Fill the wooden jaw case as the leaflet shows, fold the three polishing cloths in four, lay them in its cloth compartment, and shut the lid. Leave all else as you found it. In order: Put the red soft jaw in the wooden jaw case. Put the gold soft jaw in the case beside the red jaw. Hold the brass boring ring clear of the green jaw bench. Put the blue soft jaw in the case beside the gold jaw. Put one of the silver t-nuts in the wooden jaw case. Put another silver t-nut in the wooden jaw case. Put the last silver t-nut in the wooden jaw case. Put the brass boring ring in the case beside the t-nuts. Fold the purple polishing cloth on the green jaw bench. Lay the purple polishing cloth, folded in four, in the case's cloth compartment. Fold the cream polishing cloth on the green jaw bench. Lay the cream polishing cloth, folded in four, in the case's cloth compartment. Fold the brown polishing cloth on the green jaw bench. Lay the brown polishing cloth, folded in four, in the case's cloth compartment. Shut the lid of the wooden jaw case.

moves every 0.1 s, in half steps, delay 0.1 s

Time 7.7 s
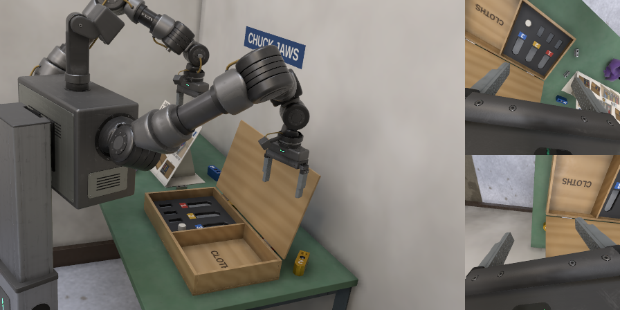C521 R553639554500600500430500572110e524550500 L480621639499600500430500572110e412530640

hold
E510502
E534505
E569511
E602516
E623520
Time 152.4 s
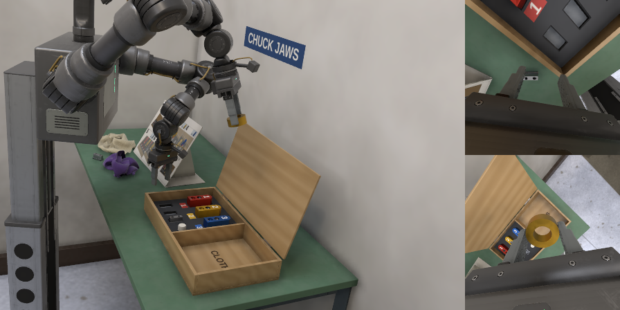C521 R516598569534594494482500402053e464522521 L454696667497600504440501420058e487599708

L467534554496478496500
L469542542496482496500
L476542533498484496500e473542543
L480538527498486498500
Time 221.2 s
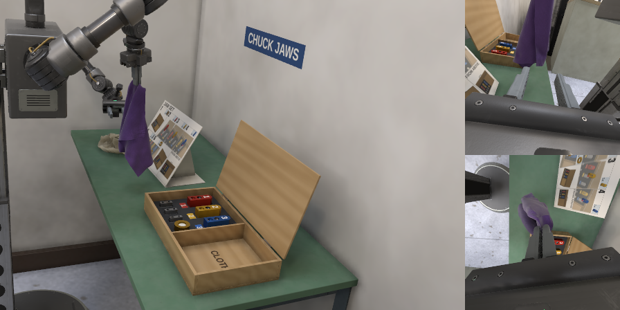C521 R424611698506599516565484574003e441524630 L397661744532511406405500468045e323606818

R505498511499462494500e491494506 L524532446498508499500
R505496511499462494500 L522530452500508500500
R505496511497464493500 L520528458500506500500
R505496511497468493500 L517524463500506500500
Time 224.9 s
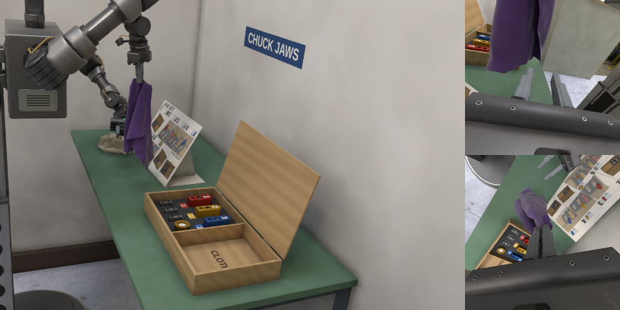C521 R425610703506598516519483597003e437522634 L407674721518512402402494481031e347619810

L519506450507510515500e555498478
L514508453505506511500e548502478
L508506459
L504508461
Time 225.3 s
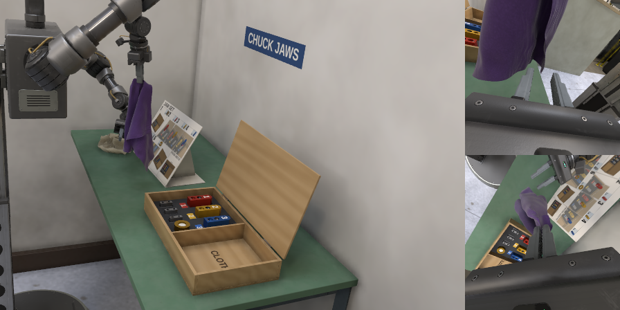C521 R426610703506598516519483597003e437522634 L411675712509517402402485488031e358619806

L504506461500500500500
L504506461
L503506462
L503506465
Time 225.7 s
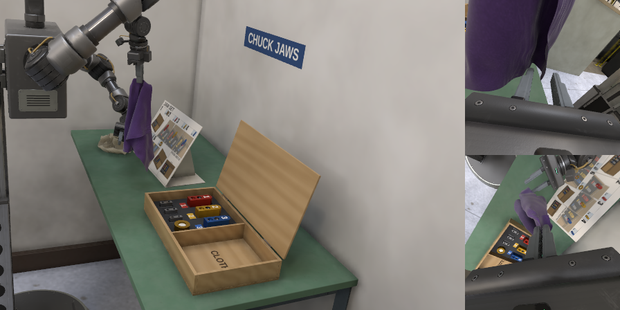C521 R425610703506598516519483597003e437522634 L412676704509517402402484488031e361622803

L501504471
L501502481
hold
L500500497
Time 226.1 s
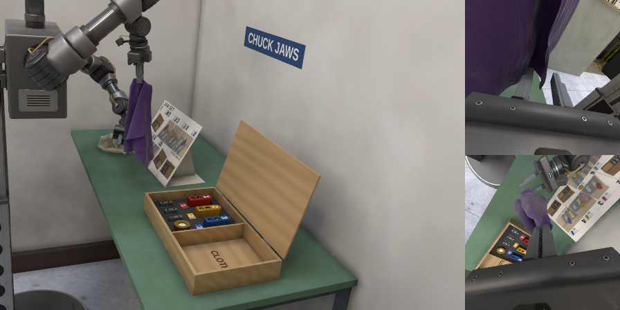C521 R425610703506598516519483597003e437522634 L413677699509517402402484488031e364624800

hold
hold
L500500500500500500469
hold
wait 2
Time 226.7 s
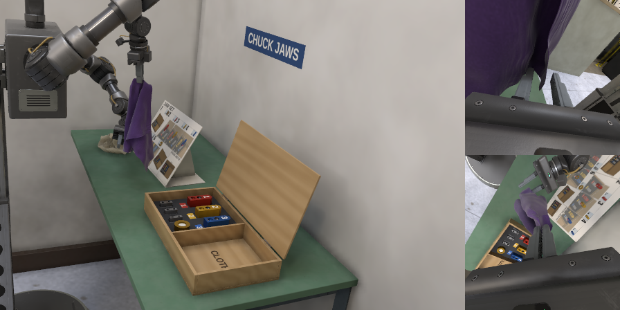C521 R425610703506598516519483597003e437522634 L413677699509517402402484488025e364624800

hold
hold
hold
hold
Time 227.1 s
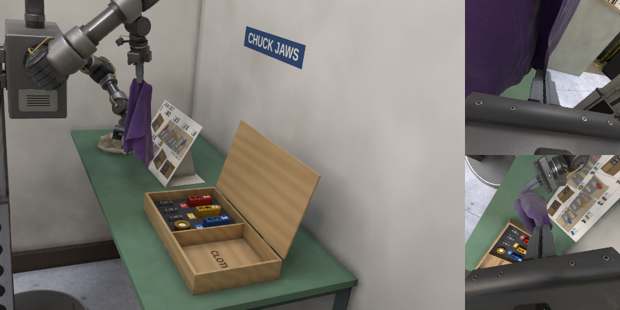C521 R425610703506598516519483597003e437522634 L413677699509517402402484488002e364624800

hold
R502500494500502503500 L498498506504500501500
R505502489500506503500 L496496512507498500500
R507502483501508506500 L494494518512498501500
R508502481501510506500 L493494520513498502500
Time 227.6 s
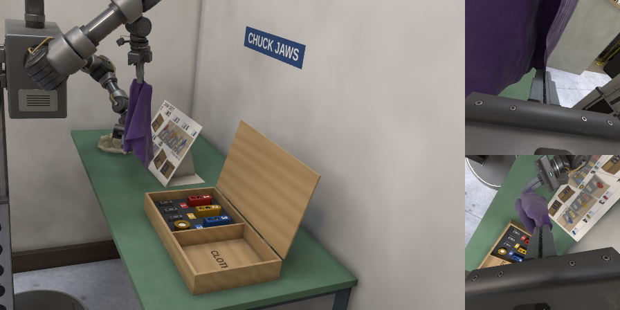C521 R426610702505599516521483596003e438522632 L412677700510520402402484487002e363623801

R510504480501512506500 L492492524515498503500
R511506478501514506500 L493490527516498502500
R512508477503516507500 L493488530518496503500
R512508477501516508500 L493484530519496501500
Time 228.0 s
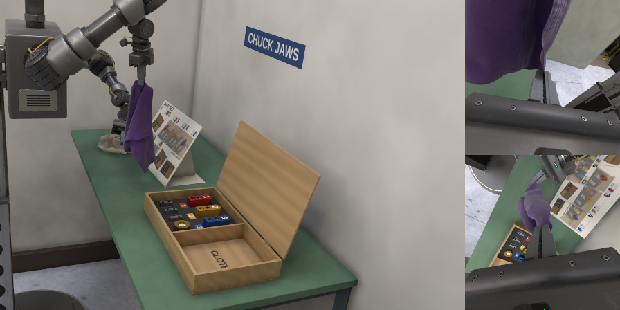C521 R428611698503599517530483594003e441524628 L411675705511529405403484484002e361617805

R513510472501518508500 L492484531520496502500
R513512472501518508500 L493480534522496504500
R513514472503520510500 L493478537524496505500
R513516472503520510500 L493476537525496503500
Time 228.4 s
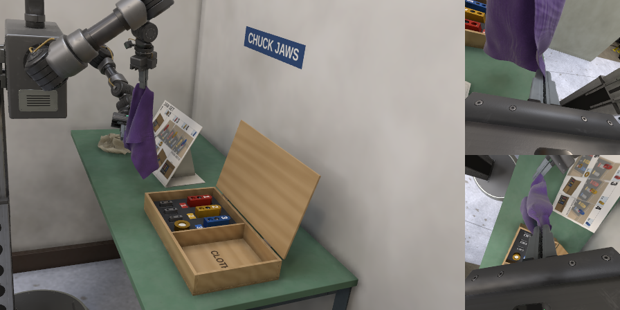C521 R430613693500598518541484590003e445526623 L410672711513542410404484479002e359609809

R513518472502522511500 L493474537526496504500
R513518472503522510500 L494472535526496504500
R512520474502524511500 L494468535526496504500
R510522473503524510500 L495468534528496503500
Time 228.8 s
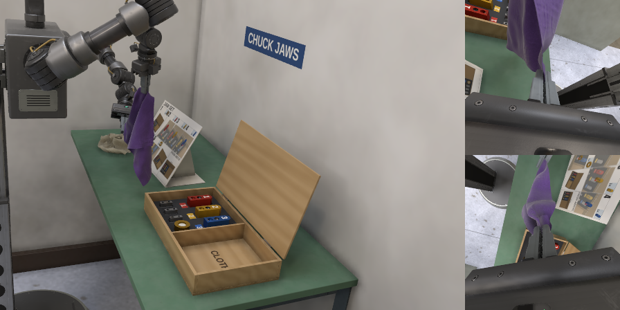C521 R433616688496598520554485583003e449531616 L408667718514556419405486474002e357599812

R510524475502524511500 L495466534528494503500e498434506
R508526476502522511500 L497466535528494503500
R508526479502522511500 L498464533526494504500
R508526479503522510500e513524468 L499464532526496504500
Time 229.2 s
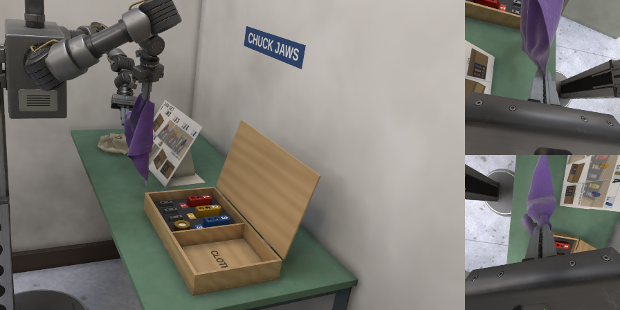C521 R434621683492597522567489573003e453536610 L408661724516570430406489468002e356587813

R507528480503522510500e512522469 L500464527526496504500
R506528482503522510500 L500462524526496504500
R505526484503520510500 L501462523525496503500
R503526485503520510500 L501464523523496502500
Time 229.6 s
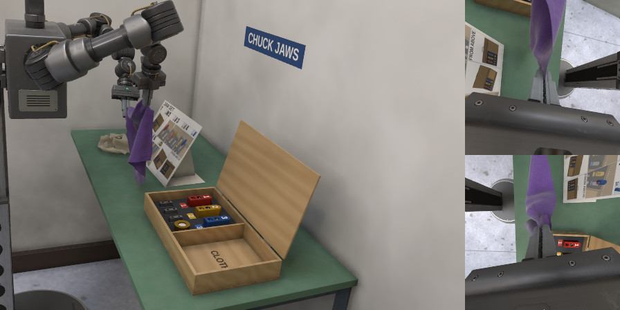C521 R436626680489596525577492563003e456540604 L408654729515581443407492464002e357576812

R504526488501518508500 L502466521522496504500
R501526491501518508500 L502466518522496504500
R500524493501516508500 L502468514520496502500
R500522493503516507490 L503470512519496501500
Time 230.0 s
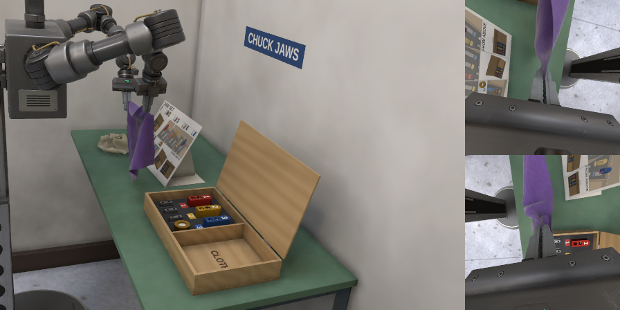C521 R436631678487595528585496553003e458546601 L408648733515588456408496461002e359566810

R500520493501514506500 L503472510516496502500
R501518496501512506500 L503474510515498503500
R500518497501510506500 L501478508513498502500
R500514497502510504500 L503482507510498503500
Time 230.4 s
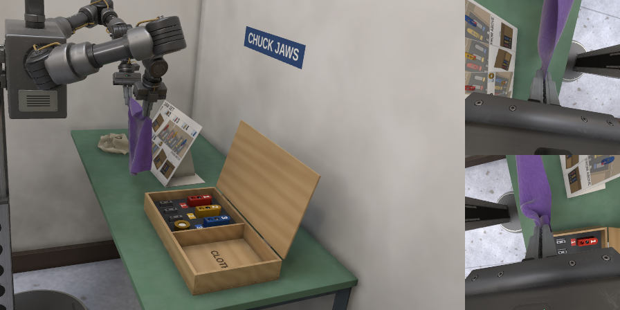C521 R436635677485594530589499546003e460549599 L408642735515593466409499459002e362559806

R498508499 L500490503e505478489
L502494501503500500500
hold
hold
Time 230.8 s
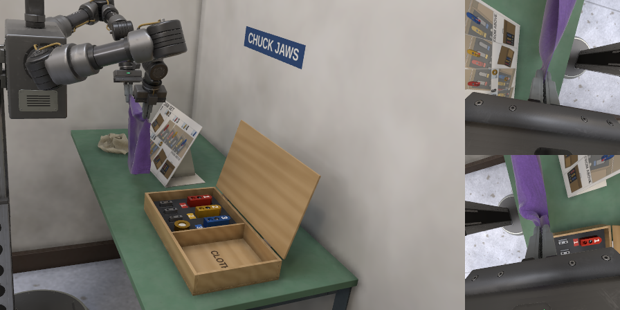C521 R436636677485594531590500543003e460552597 L409641736514594469409500458002e363554804

hold
hold
hold
R501500498
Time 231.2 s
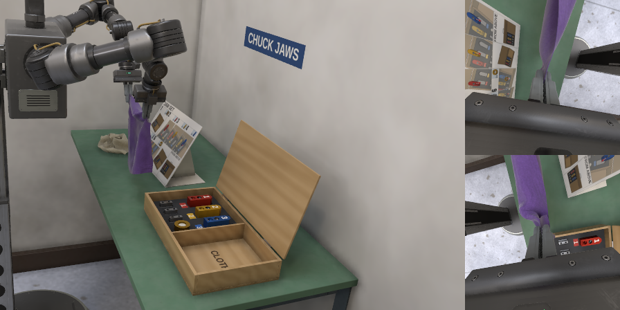C521 R436636677485594531590500543003e460552598 L409641736515594469409500458002e363554804

hold
hold
hold
hold
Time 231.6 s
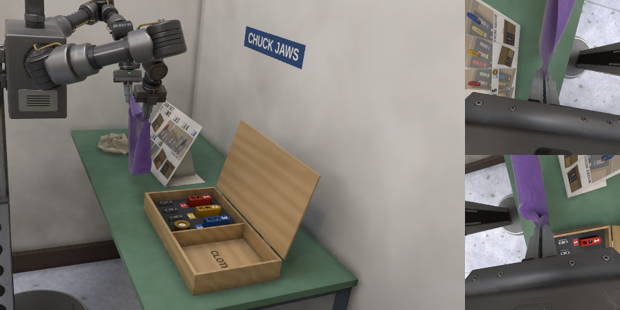C521 R436636677485594531590500543003e461552597 L409641736515594469409500458002e363554804

hold
hold
hold
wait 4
R499506502503500502500 L500492497
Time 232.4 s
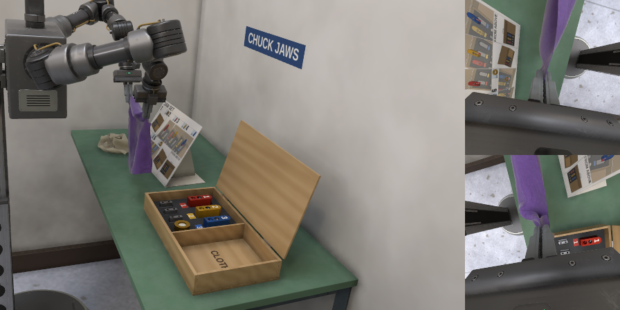C521 R436636677485594531590500543003e461552597 L409641736515594469409500458002e363554804

R497512500508502503500 L501484496502500501500
R497520500511502505500 L500478493
R497522500514502505500 L501474491503500502500
R498526503515502506500 L503470490503500502500
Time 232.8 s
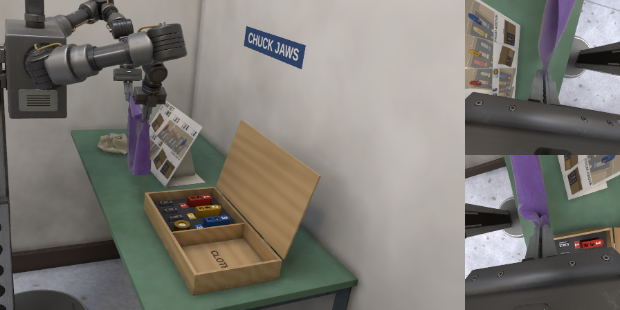C521 R436638677484592535591500542003e461555595 L409638736514594470409500458002e363552803

R494528505517502507500 L504466488505500504500
R493532507519502508500 L504464488506500502500
R493532510521502508500 L503464485506500502500
R492534511523504509500 L504462481506500502500
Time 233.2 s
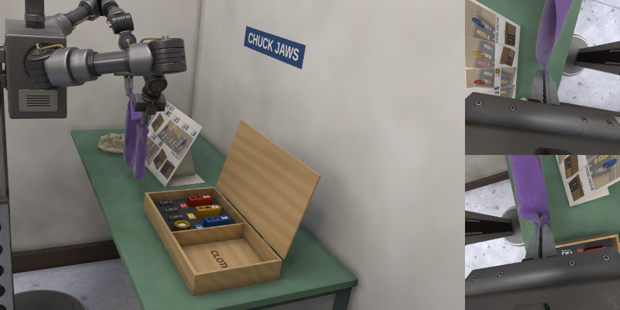C521 R435643678480588544591500541003e463564590 L409633734512595472409500458002e365547800

R489534515523504509500 L506462477505500504500
R488534516525504510500e499562470 L508462476506500505500
R489534519525504510500e499564467 L509462474508498503500
R488532521525504510500 L510462473508500503500
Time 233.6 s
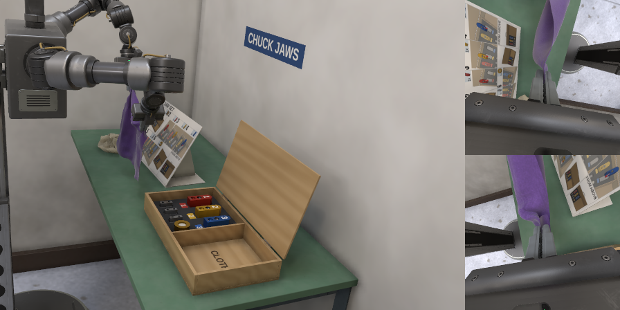C521 R433650681476579557592499539003e464576584 L411625730511597476409500458002e367541795

R486530519525504510500 L508464471506500502500e515460459
R486528522526502509500 L511466471505500504500e512462459
R486528522526504509500 L509468470505500504500e515466459
R485524524525502510500 L509470470505500504500
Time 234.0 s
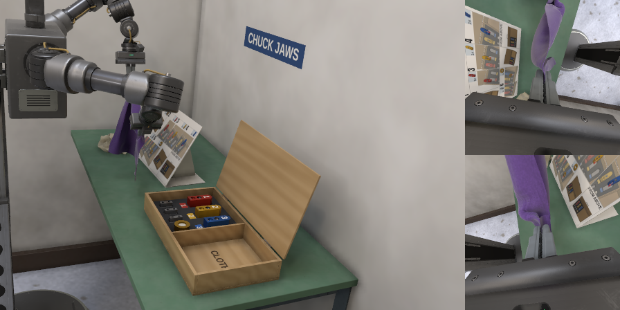C521 R431656684473567569593499537003e463588579 L412619725509598480409500458002e370533787

R486520522523504509500 L511474471506500502500
R485518524520502510500 L510478473506500502500
R484518523519502508500 L510480473
R488514521517502507500 L509482474503500502500
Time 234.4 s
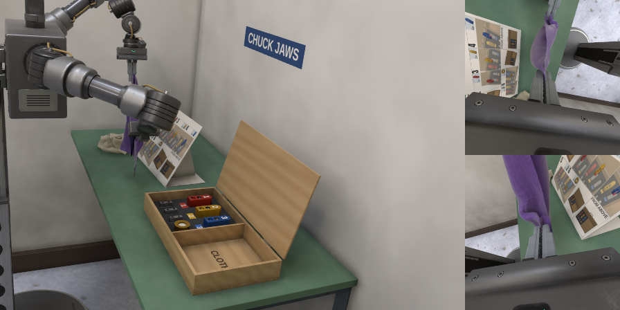C521 R428660689470555578593500536003e461600577 L414614719507598484409500458002e373528780

R490510517515504506500 L509484477504500501500
R491508516514502505500 L507488480
R492506514512502504500 L505492484503498500500
L503494490
